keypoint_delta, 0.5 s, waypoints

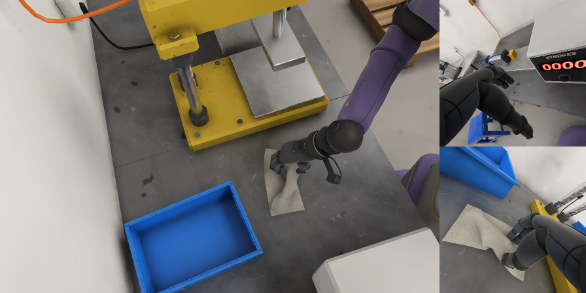R 87 842 359, 0 100 1, -98 0 22, 30, tips 17 18 105, 26 63 107, 7 63 107. L 460 642 51, 3 100 7, 48 -8 88, 83, tips 17 11 104, 26 -92 107, 7 -92 107. Camera 868, -10 89 45, 99 11 0

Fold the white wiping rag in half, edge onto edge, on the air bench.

R500501500485499503514499497t500507500i500490500m500490500 L500500500
